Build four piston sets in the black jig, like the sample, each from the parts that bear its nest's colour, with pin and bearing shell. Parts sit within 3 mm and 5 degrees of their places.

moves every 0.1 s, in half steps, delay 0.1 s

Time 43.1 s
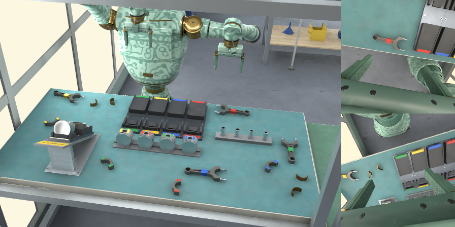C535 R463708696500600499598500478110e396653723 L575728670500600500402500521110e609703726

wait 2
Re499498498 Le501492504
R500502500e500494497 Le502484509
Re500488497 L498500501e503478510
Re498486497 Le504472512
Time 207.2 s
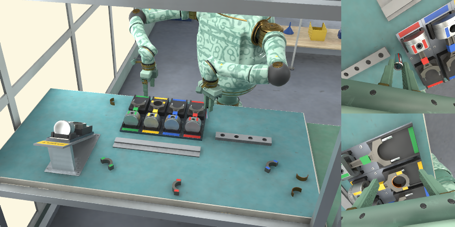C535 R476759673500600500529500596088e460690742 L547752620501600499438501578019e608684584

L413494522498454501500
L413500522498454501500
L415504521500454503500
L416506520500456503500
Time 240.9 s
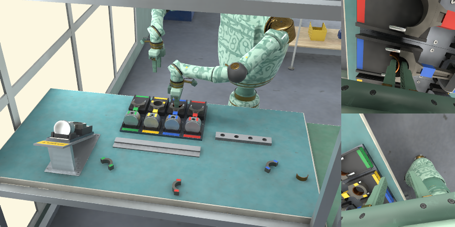C535 R485751716500600500533500594051e494686787 L512779662501600499484499401011e578711635

L503480500
L502476499
L501480502
L502486509
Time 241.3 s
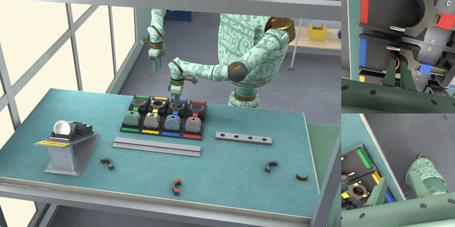C535 R485751716500600500533500594051e494686787 L513775662501600499484499401011e578709634

L505494516500498500500
L504500522
L504504522
L502512516
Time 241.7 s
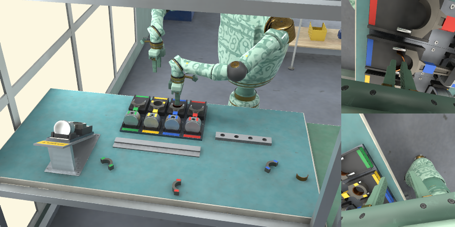C535 R485751716500600500533500594051e494686787 L513774666501600499484499401011e577709634

L503518510
L502520503
L502518499
L499512496
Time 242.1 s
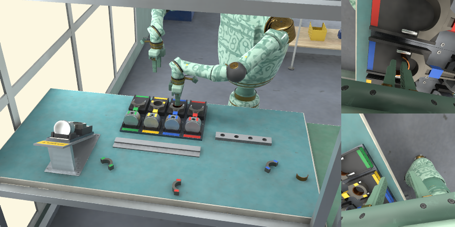C535 R485751716500600500533500594051e494686787 L514778667501600499484499401011e577711636

L498506491
L499500486
L498498484
L499498486
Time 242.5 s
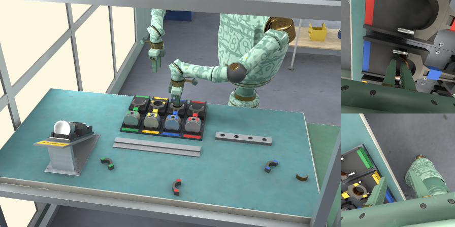C535 R485751717500600500533500594051e494686787 L513779665501600499484499401011e577712636

L500500487
L499500488e501492494
L498500491
L499498493
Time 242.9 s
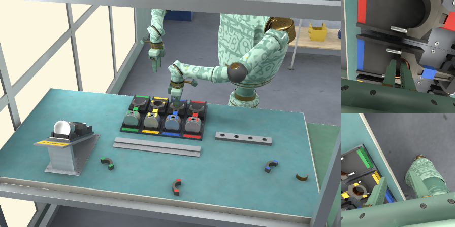C535 R485751716500600500533500594051e494686787 L513779662501600499484499401011e578711635

L500498497
L500496503
L501494507
L503484510
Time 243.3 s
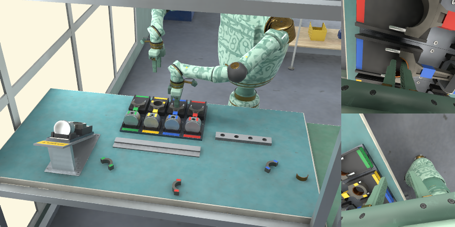C535 R485751716500600500533500594051e494686787 L513779662501600499484499401011e577710635

L503474508
L502466503
L501462502
L501468502
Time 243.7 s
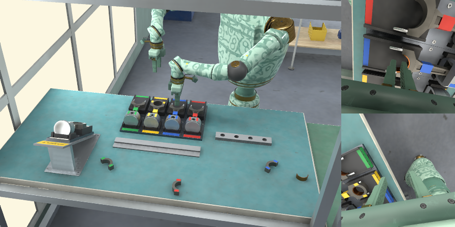C535 R485751716500600500533500594051e494686787 L513773663501600499484499401011e577708633

L501478502
L500488500
hold
hold
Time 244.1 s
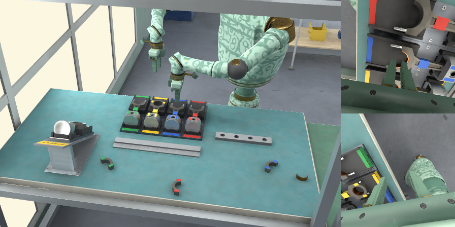C535 R485751716500600500533500594051e494686787 L513769663501600499484499401011e577705632

L508498494500494500539
L519494485500488500500
L533488471500476500500
L547484456500466500500
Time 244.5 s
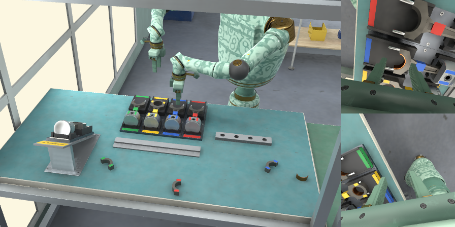C535 R485751717500600500533500594051e494686787 L515768661501600499491499400050e578705630

L558480444502458499500
L564478439502452499500
L567478437502450499500
L567482437500450497500
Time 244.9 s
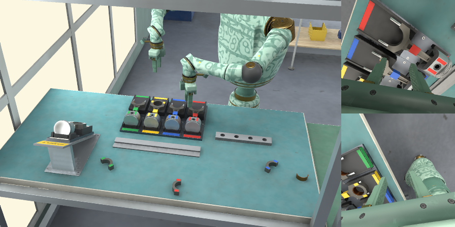C535 R485751716500600500533500594051e494686787 L526765651500600499519499402050e590701618

L567488437500450497500
L568492434500450500500
L569494436500448500500
L569494436500448497500
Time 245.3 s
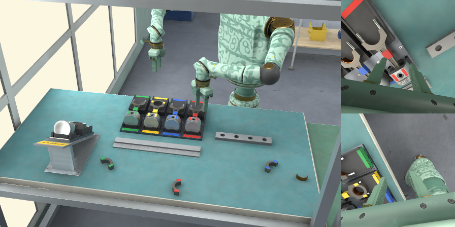C535 R485751716500600500533500594051e494686787 L542762635500600500558500419050e606697608

L566498435500450497500
L566502435500450500500
L567504437500450500500
L567506437499450498500
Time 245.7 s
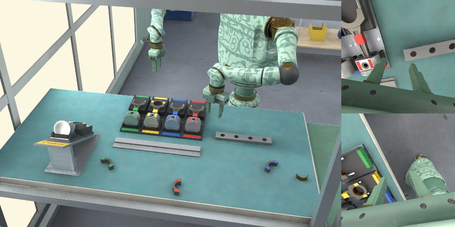C535 R485751716500600500533500594051e494686787 L557761620500600500585500447050e624694602

L566508435500450497500
L565508437500450500500
L565508437500450500500
L566510435500450500500
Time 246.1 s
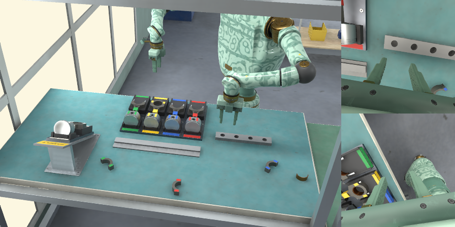C535 R485751716500600500533500594051e494686787 L571763606500600500599500483050e640691601

L566510435500450500500
L565510437499450498500
L565510437499450498500
L566512435500452500500
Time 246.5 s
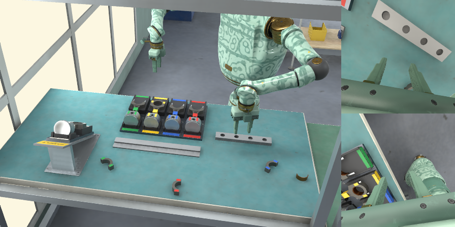C535 R485751716500600500533500594051e494686787 L586766592501600500598499521050e653688603

L566512435500452500500
L566512435500450500500
L565514437500450500500
L565514437499450498500
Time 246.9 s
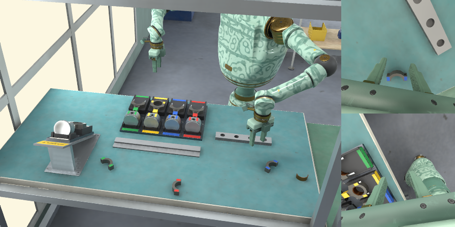C535 R485751716500600500533500594051e494686787 L601768578500600500583500556050e661686605

L566514435499450498500
L565514437499452498500
L566514435500450500500
L566514435500450500500
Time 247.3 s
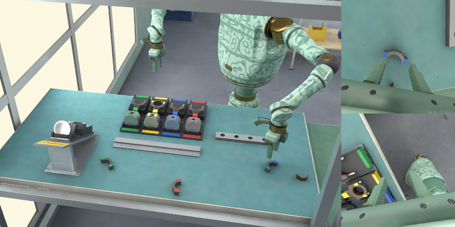C535 R485751716500600500533500594051e494686787 L613771566501600500560499580050e664685606

L565514437499450498500
L561514439499454498500
L553512448497460500500
L543510458497468500500
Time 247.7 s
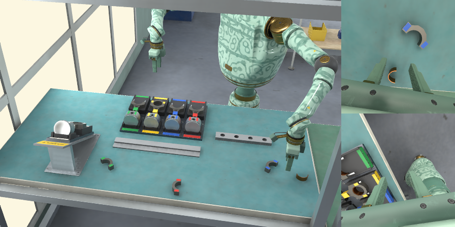C535 R485751716500600500533500594051e494686787 L629775550501600501523499597050e662687606

L531506471499478498500
L518504484500486500500
L507500492
L502500499
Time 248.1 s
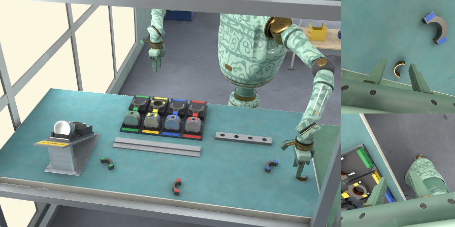C535 R485751716500600500533500594051e494686787 L635776545501600500508499600050e660689605

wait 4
L500498500
L499498498
hold
hold
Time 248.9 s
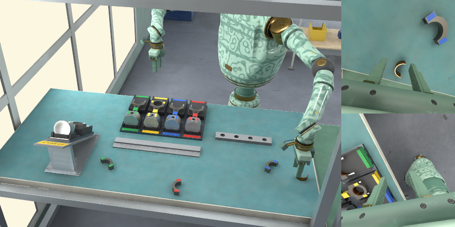C535 R485751716500600500533500594051e494686787 L635776545501600500508500600050e659690605

hold
L506502501500500500472
L511508501500502500500
L520514500500504500500
L528520501499506498500
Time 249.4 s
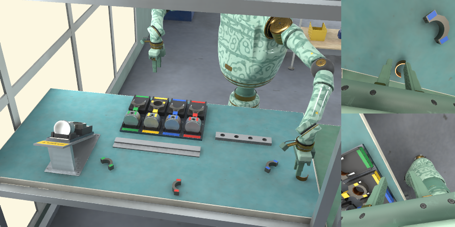C535 R485751716500600500533500594051e494686787 L636777545501600500509500600022e659690605

L531524501499506498500
L530524499500506500500
L519524498
L508526501
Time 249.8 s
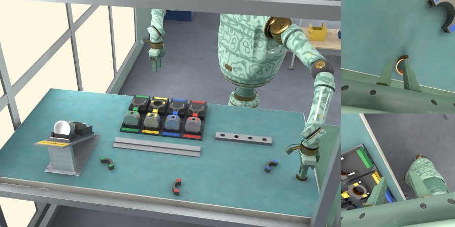C535 R485751716500600500533500594051e494686787 L642782544502600500513500599022e659692605

L501520502
L500512500
hold
hold
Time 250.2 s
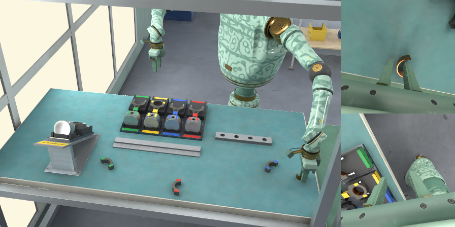C535 R485751716500600500533500594051e494686787 L643787544502600500514500599022e657695605

hold
L501500502500500500478
hold
hold
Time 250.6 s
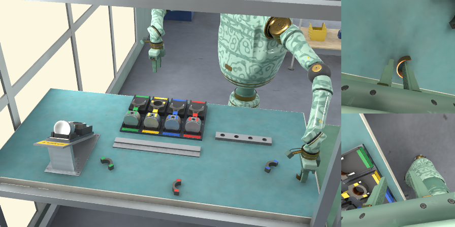C535 R485751716500600500533500594051e494686787 L643787545502600500514500599006e657695605

hold
L500498500
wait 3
L500488503
L493476508
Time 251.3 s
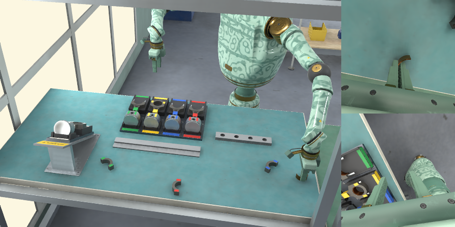C535 R485751716500600500533500594051e494686787 L643787544502600500514500599003e657695605

L479466524
L463462544
L447464562
L436466573501502502500
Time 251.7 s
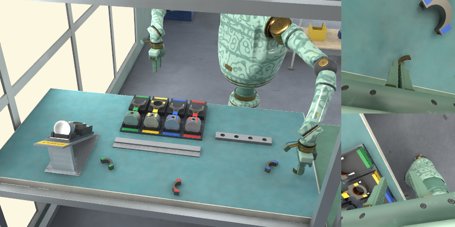C535 R485751716500600500533500594051e494686787 L638781549502600499514500599003e664688606

L431472577
L429478578
L428482580
L427484582503502500500
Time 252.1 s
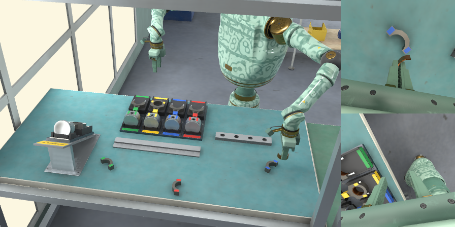C535 R485751716500600500533500594051e494686787 L624775565501600499514501599003e669683608

L426486581
L428488580
L429488578
L429488581502502499500
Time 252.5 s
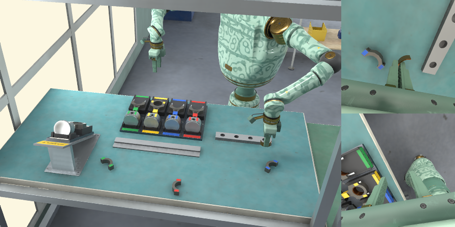C535 R485751716500600500533500594051e494686787 L610772580501600499515501599003e667684607

L428488580
L429488578e452518484
L429490578e445520485
L428490577500502500500
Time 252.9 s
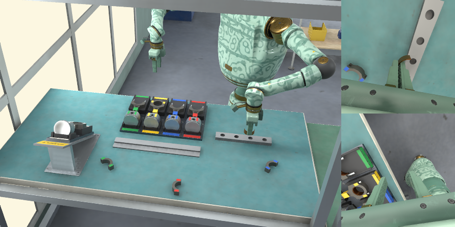C535 R485751716500600500533500594051e494686787 L594770597502600499516500599003e659688605

L431494580
L429492578
L429494578501502502500
L429494578
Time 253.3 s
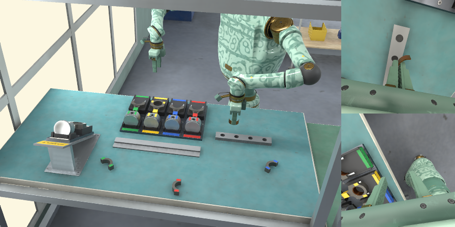C535 R485751716500600500533500594051e494686787 L576768617502600499516501599003e644695602

L429494578
L429496578
L428498580500502500500
L429500578
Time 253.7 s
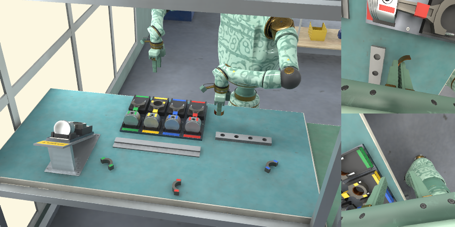C535 R485751716500600500533500594051e494686787 L560767634501600499517500599003e624700604

L430502576
L433506573
L443508563
L454510549
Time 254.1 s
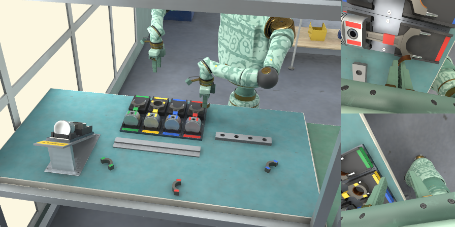C535 R485751716500600500533500594051e494686787 L544768650501600499518501598003e603704611

L472512532
L486512518
L495508507
hold
